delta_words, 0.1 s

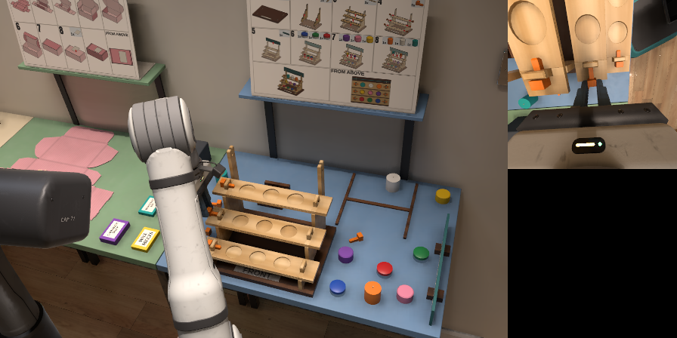R -225 965 959, 13 99 -5, -37 0 -93, 15. Base. Camera 1090, -7 66 75, 99 11 0

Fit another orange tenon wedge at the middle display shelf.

R right 0 open 15 B500500500
